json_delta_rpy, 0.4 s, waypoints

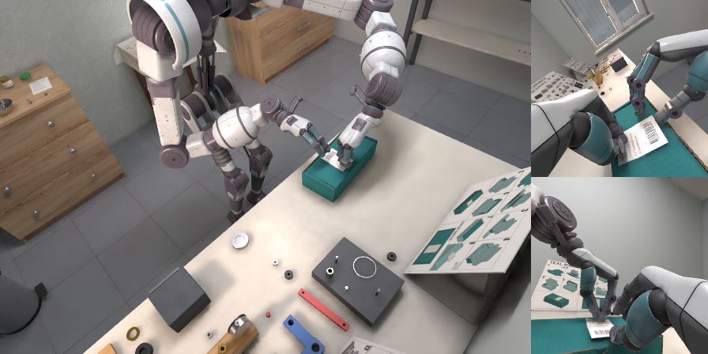R 542 -42 104, 80 2 -60, 52 -51 68, 19, tips 21 38 153, 30 77 155, 6 77 154. L 628 -31 90, 0 -13 -99, 2 99 -13, 0, tips 20 -55 151, 29 -65 155, 6 -62 152. Base. Camera 946 -709 907, -47 44 -77, 76 64 -10

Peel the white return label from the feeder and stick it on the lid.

{"right": {"position": {"x": -4.8, "y": -13.0, "z": 13.9}, "rotation": {"roll": -0.1, "pitch": 0.3, "yaw": 0.3}, "grip": 0.22, "thumb": {"thumb_x": 0.0, "thumb_y": -2.7, "thumb_z": 0.0}, "index": {"index_x": -0.6, "index_y": 3.7, "index_z": 0.0}, "middle": {"middle_x": 0.0, "middle_y": 3.7, "middle_z": 0.0}}, "left": {"position": {"x": 1.1, "y": 1.0, "z": -8.7}, "rotation": {"roll": 0.0, "pitch": 0.1, "yaw": 0.0}, "thumb": {"thumb_x": 5.3, "thumb_y": -28.5, "thumb_z": -13.7}, "index": {"index_x": -0.1, "index_y": 24.4, "index_z": -11.5}, "middle": {"middle_x": 0.5, "middle_y": 6.8, "middle_z": -3.5}}, "base": {"forward": -0.1, "left": -0.1, "turn_left": 0.0}}
